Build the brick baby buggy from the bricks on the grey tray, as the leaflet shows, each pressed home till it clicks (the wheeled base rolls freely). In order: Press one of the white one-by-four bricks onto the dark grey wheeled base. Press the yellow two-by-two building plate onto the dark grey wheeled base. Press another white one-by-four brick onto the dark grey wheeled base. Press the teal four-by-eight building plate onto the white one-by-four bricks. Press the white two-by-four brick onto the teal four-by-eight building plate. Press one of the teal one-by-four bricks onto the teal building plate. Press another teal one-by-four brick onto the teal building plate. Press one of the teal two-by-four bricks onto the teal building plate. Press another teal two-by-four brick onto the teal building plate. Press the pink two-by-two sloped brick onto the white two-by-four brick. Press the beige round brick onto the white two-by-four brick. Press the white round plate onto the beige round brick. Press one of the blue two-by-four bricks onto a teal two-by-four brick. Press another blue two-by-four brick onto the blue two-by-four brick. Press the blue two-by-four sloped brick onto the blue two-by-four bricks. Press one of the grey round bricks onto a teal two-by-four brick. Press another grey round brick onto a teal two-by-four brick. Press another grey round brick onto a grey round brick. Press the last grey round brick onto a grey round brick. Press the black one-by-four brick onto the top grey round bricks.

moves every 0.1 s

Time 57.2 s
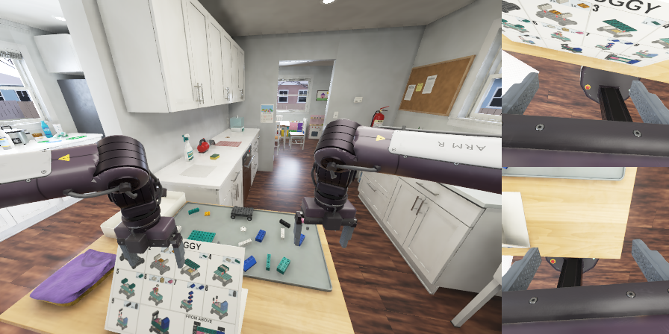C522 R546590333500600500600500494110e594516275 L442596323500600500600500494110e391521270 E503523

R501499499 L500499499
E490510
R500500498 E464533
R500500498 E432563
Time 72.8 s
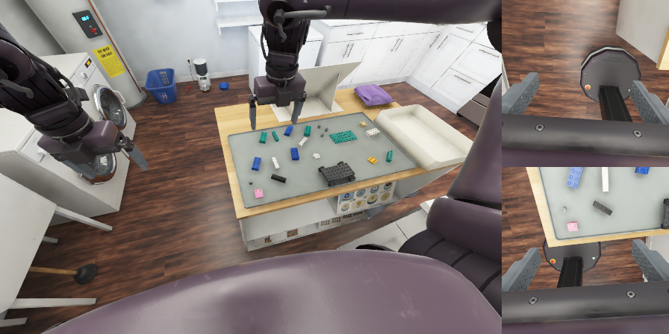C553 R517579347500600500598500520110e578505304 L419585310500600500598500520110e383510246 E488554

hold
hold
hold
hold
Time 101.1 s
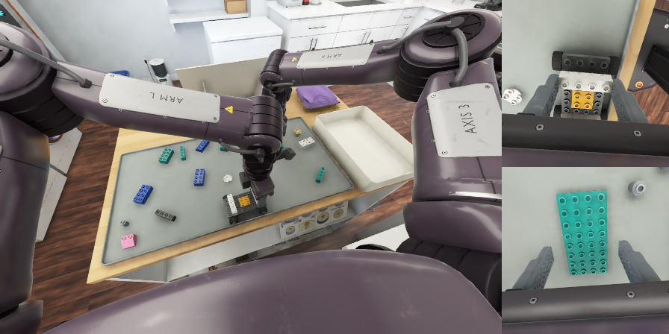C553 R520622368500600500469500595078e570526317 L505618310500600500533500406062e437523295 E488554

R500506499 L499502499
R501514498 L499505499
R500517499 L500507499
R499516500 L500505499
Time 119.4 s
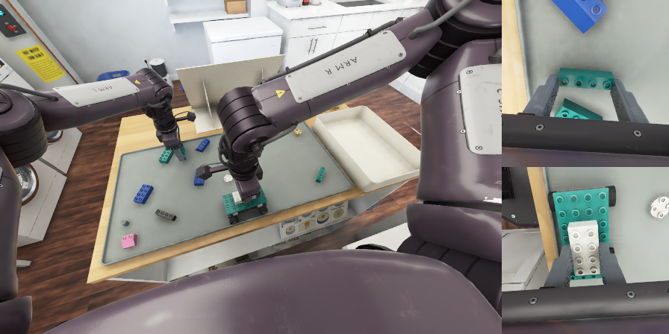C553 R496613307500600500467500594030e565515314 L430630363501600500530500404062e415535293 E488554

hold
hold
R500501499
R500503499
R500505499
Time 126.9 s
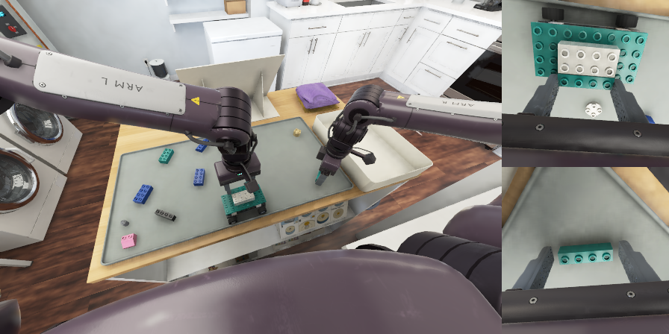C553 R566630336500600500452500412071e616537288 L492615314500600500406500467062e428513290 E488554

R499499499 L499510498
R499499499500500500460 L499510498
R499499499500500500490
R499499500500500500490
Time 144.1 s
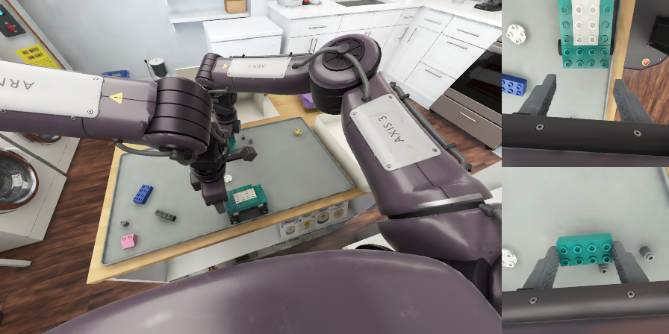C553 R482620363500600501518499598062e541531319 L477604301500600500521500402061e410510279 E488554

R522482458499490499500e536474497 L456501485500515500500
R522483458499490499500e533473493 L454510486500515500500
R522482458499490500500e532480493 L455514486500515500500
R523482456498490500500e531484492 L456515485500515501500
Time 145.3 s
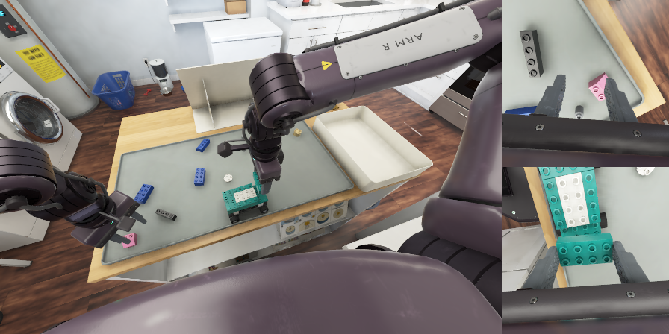C553 R508604313499600501474499596062e579511308 L419620283501600500456500410046e370536231 E488554

R503513496499492499500 L479506493500512501500e497516480
R502509499 L491502497500532501500e499505493
R502504500 L499499500500547501500e499499501
R502502499 L502499500500552501500
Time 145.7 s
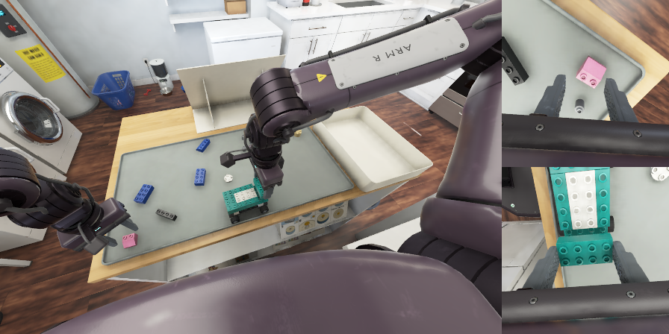C553 R509608312500600500467500594062e579512309 L413621282500600500423500437046e370540225 E488554

L501499499500543500500
L501499499500522500500
hold
L501499499
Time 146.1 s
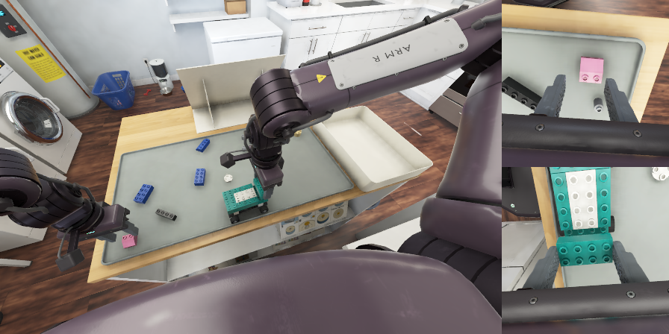C553 R509608312500600500467500594062e578512309 L413621282500600500404500472046e370541225 E488554

hold
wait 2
R500499500
R500499501
R501500500
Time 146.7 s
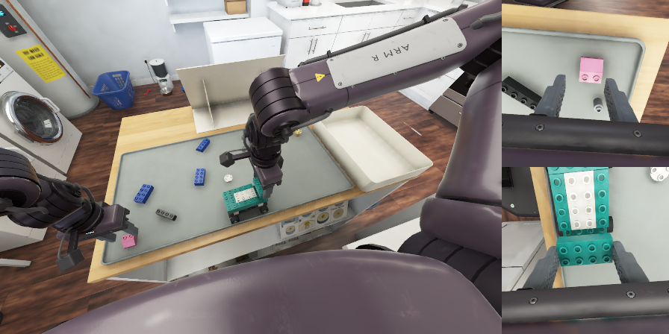C553 R509608312500600500467500594062e578512309 L413621282500600500404500471046e370541225 E488554

hold
hold
R502506499 L498503497
R501512498 L495507496500501500500
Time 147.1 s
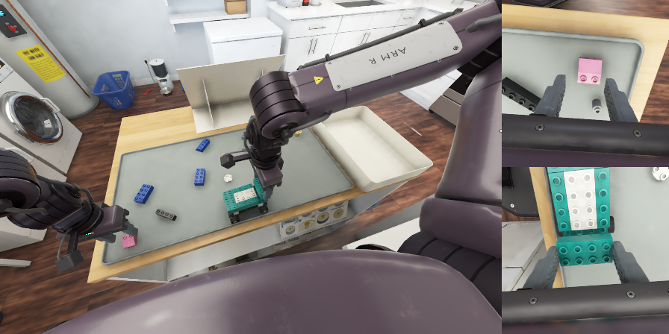C553 R509610312500600499467501594062e578513309 L412622281500600500404500472046e369541224 E488554

R499512498 L496511497
R498509498 L498513499
R498507498501500501500 L500514499
R499506498 L501513499
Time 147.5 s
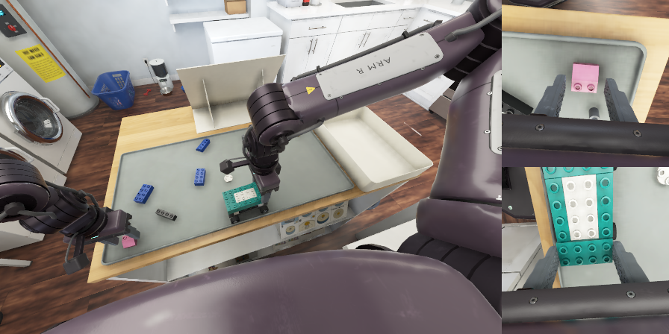C553 R508614311500600500467500594062e576515311 L411629281500600499404500472046e369543224 E488554

R500503499 L501507499
hold
L501499500
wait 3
L501499500
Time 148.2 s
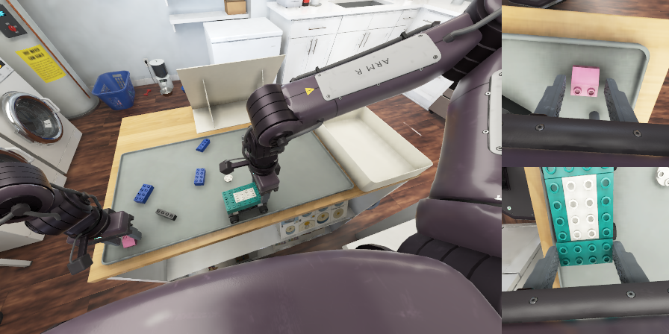C553 R507614312500600501467499594062e576515312 L411630281500600500404500472046e369543225 E488554

hold
L501499500
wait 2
R501501500 L501499500500500500460
R501501501 L501499500500500500460
L501499499501500500460
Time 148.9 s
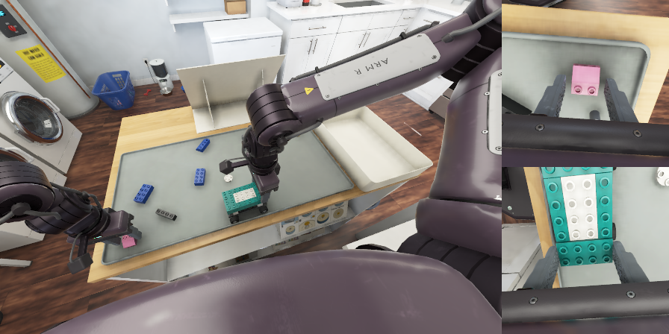C553 R507614312500600500467500594062e576515312 L411630281500600500404500472046e369543225 E488554

R501501500
hold
L501499500500500500463
hold
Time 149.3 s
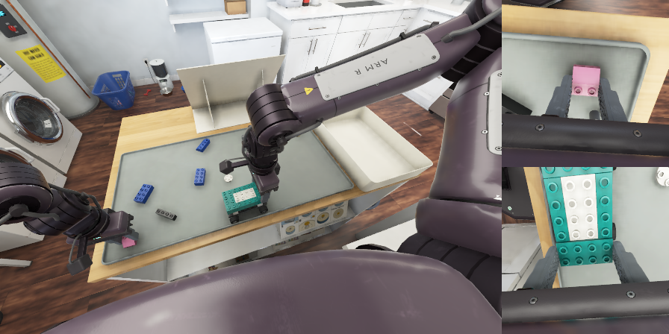C553 R507614312500600500467500594062e576515312 L411630281500600500404500472030e369544224 E488554

hold
hold
hold
hold
R501506500500500500500
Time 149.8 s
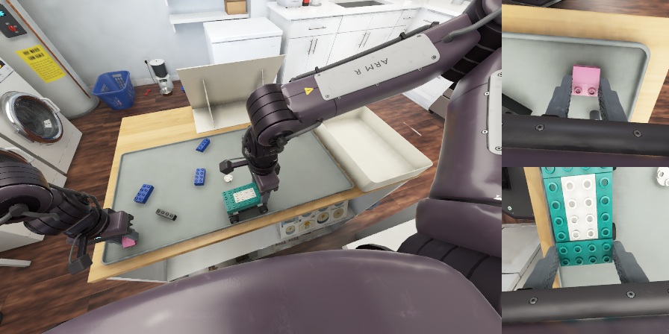C553 R507614312500600500467500594062e576515312 L411630281500600500404500472030e369544224 E488554

R501511500
R501515500
R502516501
R503516501
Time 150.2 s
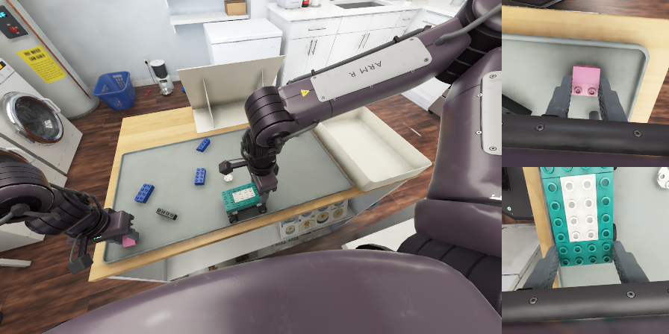C553 R507615313500600500467499594062e575516314 L411630282500600501404501472030e369544225 E488554

L501500501
R504512501
R504509501
R502508501
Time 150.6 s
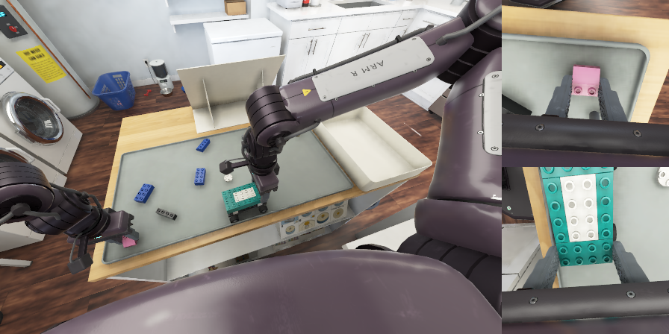C553 R507615313500600500467500594062e575516313 L411630282500600500404500472030e369543225 E488554

hold
hold
hold
hold
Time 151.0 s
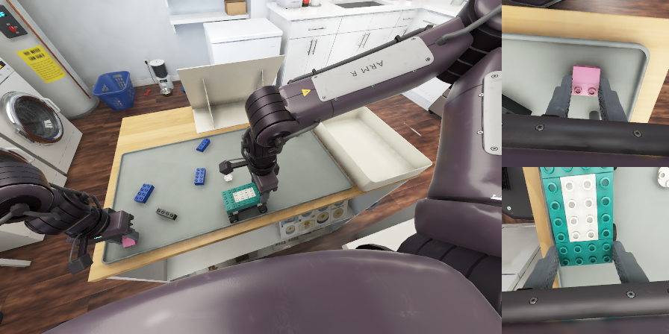C553 R507615313500600500467500594062e575516313 L411630282500600501404501472030e369544225 E488554

hold
R502508501500500500516
hold
hold
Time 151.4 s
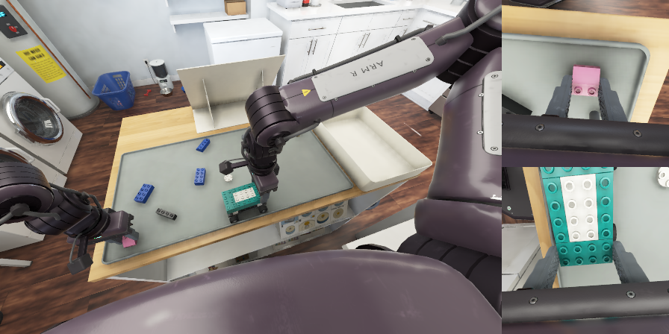C553 R507615313500600500467500594062e575516313 L411630282500600501404500472030e369544225 E488554

hold
hold
hold
R501491498 L505494498500496501500
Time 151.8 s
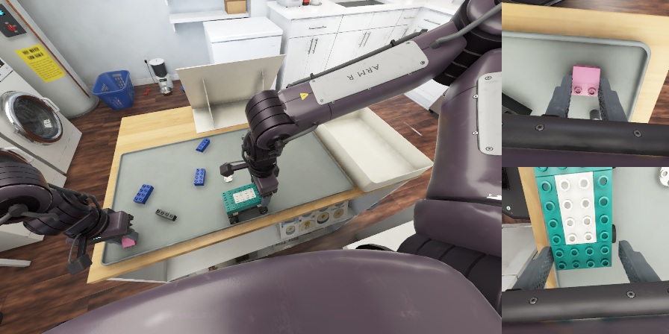C553 R507617312500600500467500594078e575517313 L412629281500600500404500471030e369544223 E488554

R501478499e504487492 L510485500500489501500
R505469507500498500468 L521480505500484500500
R511466518500493500500 L534480510500482500500
R518475530500490500500 L543483514500483500500
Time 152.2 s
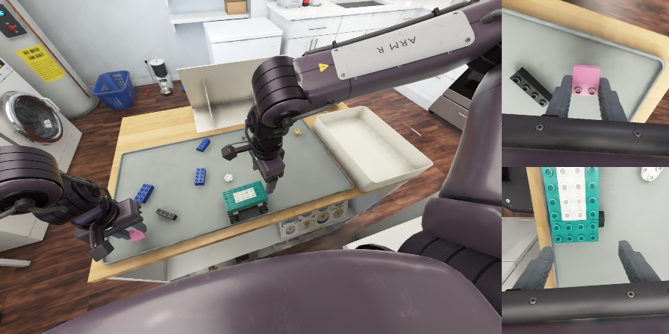C553 R510604318500600501460499592076e580511308 L423621285499600501414500449030e371536233 E488554

R524491540500490500500 L547485515499483499500
R527503545500490500500e511503497 L548486514500482499500
R527509545500489500500e506504500 L548486514500482499500
R526511544500489500500e503506502 L547486513500482499500
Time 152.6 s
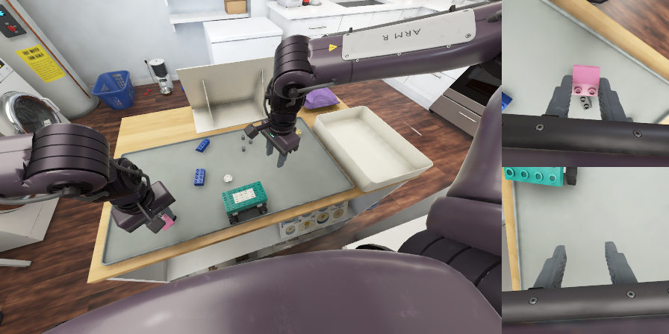C553 R520605335500600499448500585046e585512306 L440616290500600500428500431030e380523255 E488554

R526512544501489500500e500507504 L546486513500482500500
R527512544501489500500 L545486513500482500500
R527512544501489500500e497512509 L546486514500482499500
R525513543501489500500e494516511 L547487514500482499500e539484529
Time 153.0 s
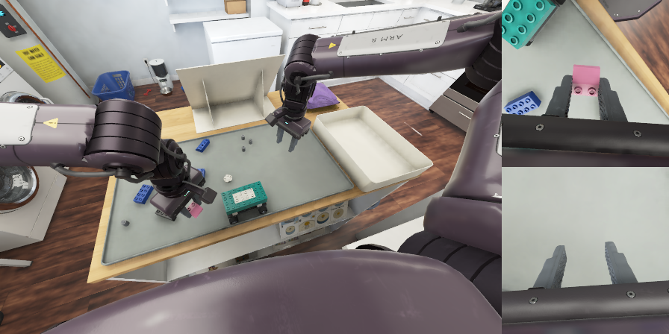C553 R533611357500600499433500574046e585516308 L463609296500600499452499412030e395517272 E488554

R524514544501490500500e489516513 L546487515501483500500e542483525
R524513544501490500500e486518515 L546486515501483500500e541490523
R524512544501489500500e483519515 L546487516500482499500e540495522
R524512544501489500500e479522517 L546489516500482499500
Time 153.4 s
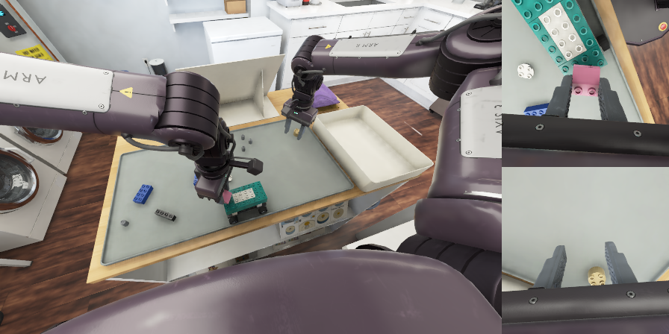C553 R544617377499600499422500562046e580523313 L484603304500600500477500403030e414511282 E488554

R524513544501489499500e472525518 L546490515500483499500
R521512538501492499500e469527517 L541495512500483500500e542495510
R515508529501496500500 L532502510501482500500e535497507
R509504518 L521508506501482499500e522505508
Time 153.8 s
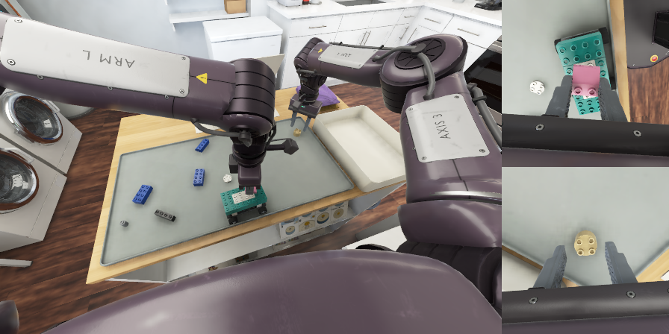C553 R553622392500600499416500554046e569533319 L501603309499600500504500400030e431509287 E488554

L509512501501483499500
L502512499501483500500
L499508499500483500500
R500499498 L499504498500487500500
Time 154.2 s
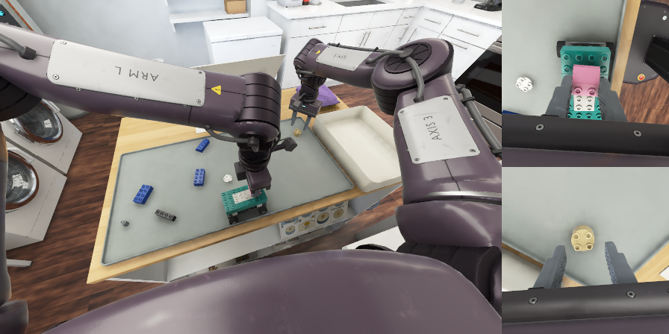C553 R553622393500600500416500554046e567534320 L502607309500600500530500405030e434513290 E488554

L499501499500494500500
hold
hold
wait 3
R498499497 L498499498
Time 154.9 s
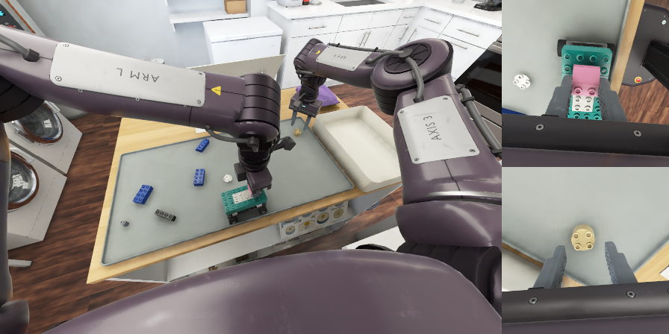C553 R553622394500600500416500554046e567534320 L502608309500600500532500405030e434514291 E488554

R498498496
L498500498
R499499498 L499500498
hold
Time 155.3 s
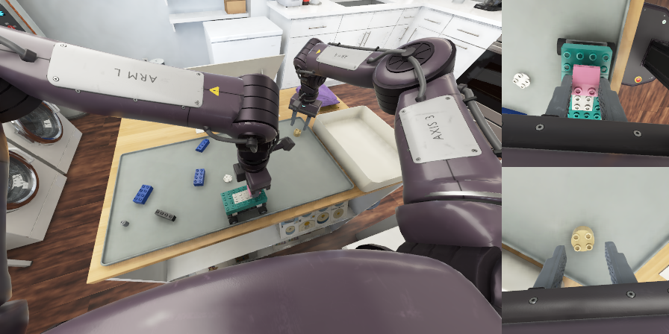C553 R553622393500600500416500554046e567534320 L502608309500600500532500405030e434514291 E488554

hold
R500505497 L499501499
R501514495 L499503499500499500500
R501518495 L500504499
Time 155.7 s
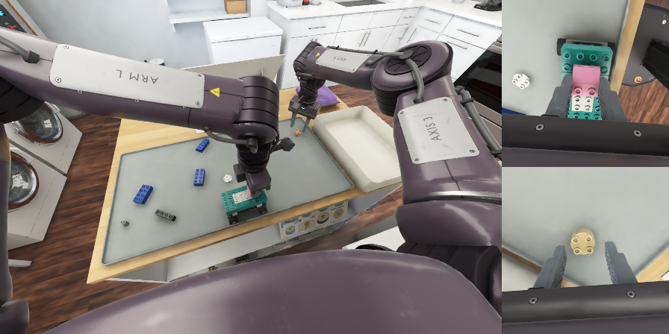C553 R553625393500600500416500554046e568536320 L502609309500600500533500406030e434515291 E488554

R500516497e498516503 L500505499
R499509498e495515503
hold
hold
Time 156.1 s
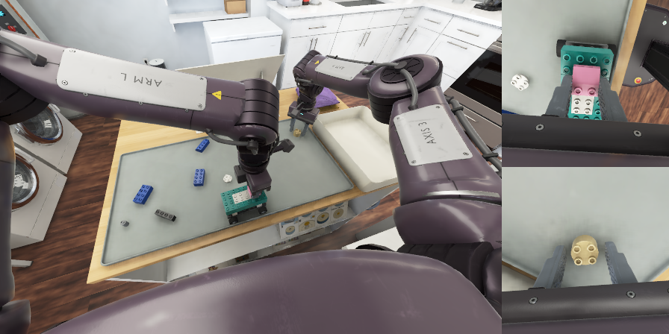C553 R553630393500600500416500554046e568540321 L502610309500600500533500406030e434515291 E488554

hold
hold
hold
R500499498500500500460 L500499499
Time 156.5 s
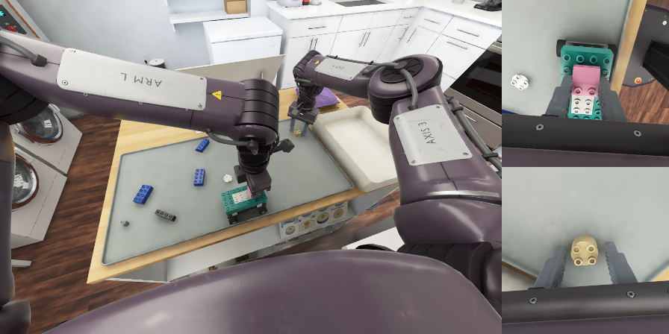C553 R553630393500600500416500554046e568540321 L502610309499600500533500406030e434515291 E488554

R500499498500500500460 L500497499
R499499498500500500460 L499497499
L498499499501499499500
R499498497500500500468 L498502498
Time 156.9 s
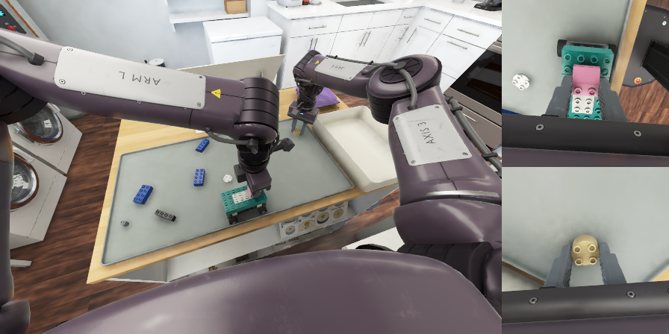C553 R553630393500600500416500554030e568540321 L502609309500600500534500406030e433515291 E488554

L498504498500500500500
L499503499
hold
hold
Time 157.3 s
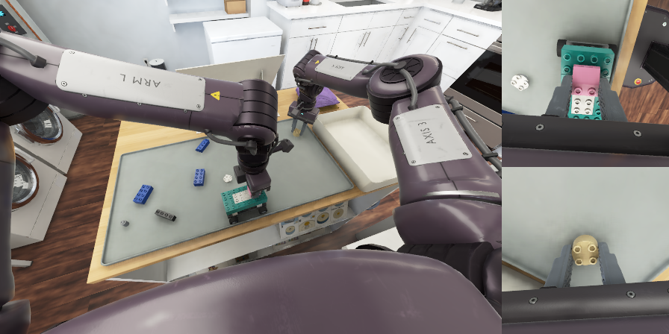C553 R553630393500600500416500554029e568540321 L502610309500600500534500406030e434516291 E488554

hold
hold
hold
hold
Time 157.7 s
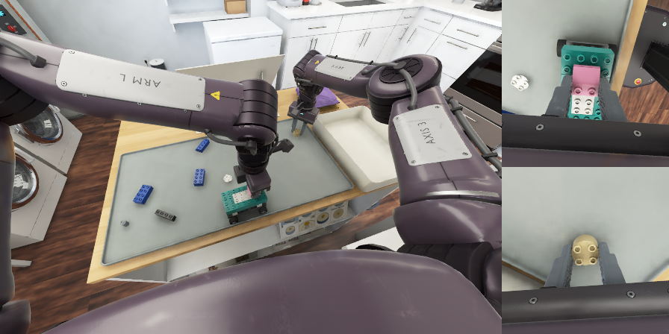C553 R553630393500600500416500554029e568540321 L502610309500600500534500406030e434516291 E488554

L499505499
L499508499
L498509498
L498509498
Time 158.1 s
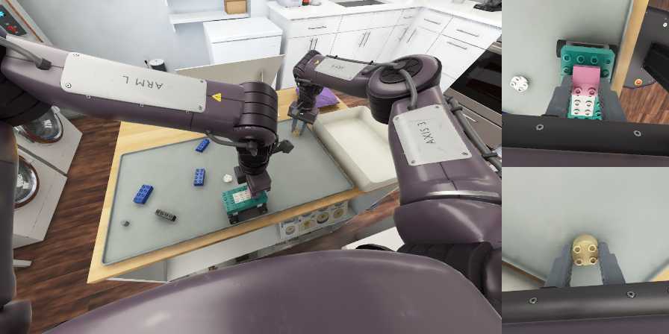C553 R553630393500600500416500554029e568540321 L502611310500600501534501406030e434516292 E488554

L498510498
L498509498
L498506498
L498503498
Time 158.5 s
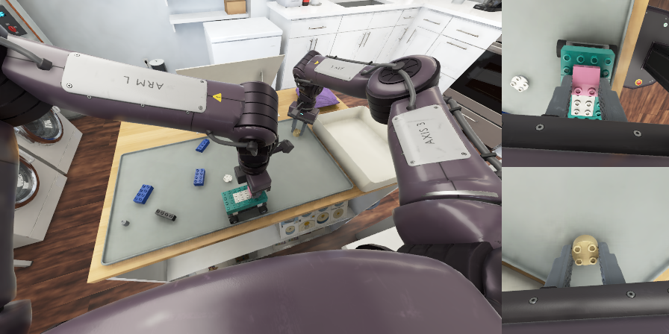C553 R553630393500600500416500554029e568540321 L502611310500600501534501406030e434516292 E488554

hold
hold
hold
L498503498
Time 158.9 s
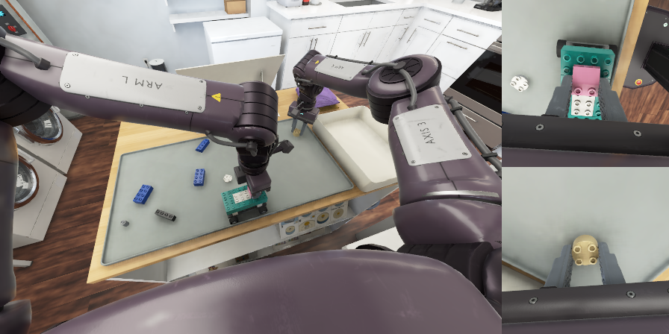C553 R553630393500600500416500554029e568540321 L502611310500600501534501406030e434516292 E488554

L498503498499500500516
hold
hold
hold
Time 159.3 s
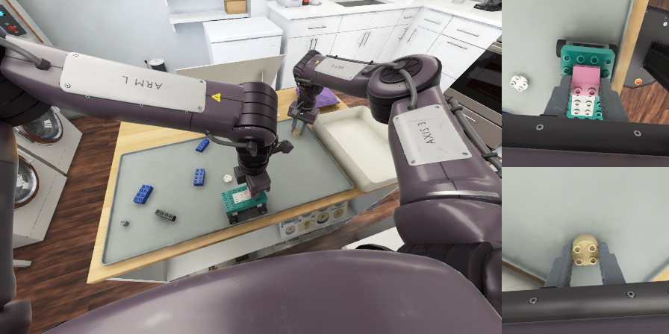C553 R553630393500600500416500554029e568540321 L502611309500600500534500406040e434516292 E488554

L499501498500500500500
hold
hold
R497494492 L499491499
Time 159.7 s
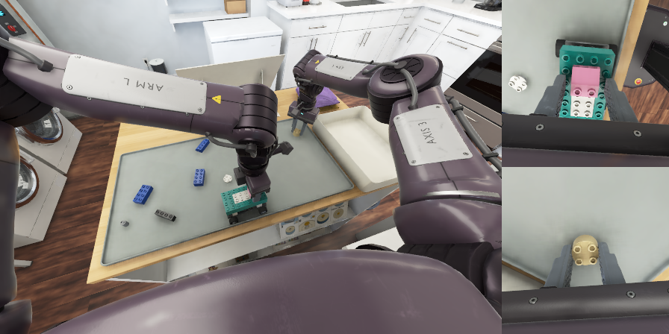C553 R553630393500600500416500554029e568540321 L502611309500600500534500406046e434517292 E488554

R492486484 L498478500500500500532
R485480473500502499500 L486473500500502500500e486484489
R477479462500506500500 L468476500500506500500e472485484
R471480458500508500500 L454487501500508500500e461491483
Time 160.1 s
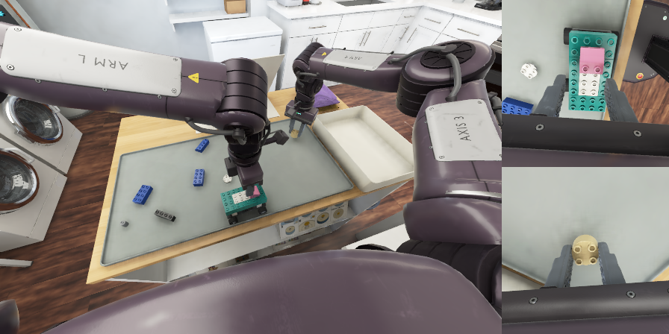C553 R546623382500600500418500558029e578533316 L495601310500600500529500404046e426510287 E488554

R470483457500508500500 L448500501500508500500
R471484458499508500500e509485492 L448509502500508500500
R471484457499509500500e503482493 L450513504500509500500
R470484456499509500500e499481494 L451513504500509500500
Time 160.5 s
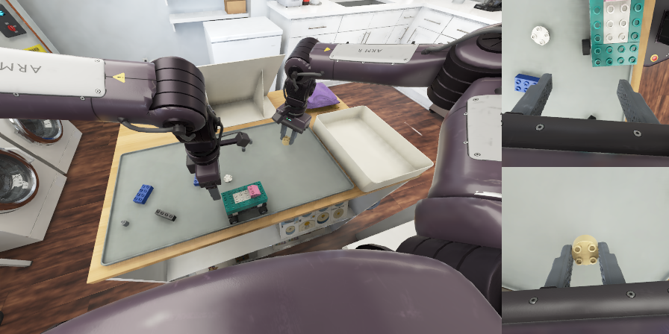C553 R534615364500600501426500568029e585526312 L473604312500600500517500401078e409511280 E488554

R471484456499509500500e497483495 L450513504500508500500
R471484456499508500500e494482495 L449513503500508501500
R470485455499508500500e492485497 L449512503500509501500
R470485455499508500500e489484497 L450512502500509500500
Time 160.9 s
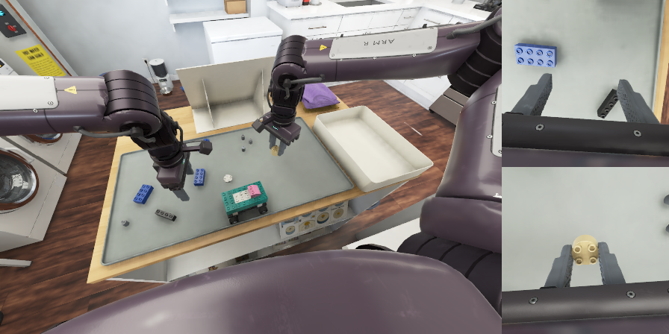C553 R521608345500600501436500577029e584519310 L451610314500600500503500400078e395515271 E488554

R472485455500509500500e487482496 L450513503501508500500
R473485454500509500500e486484497 L450513503501508501500
R472484454499508500500e483481496 L449512504500508501500
R473485455499508501500e480483496 L450511503500509500500
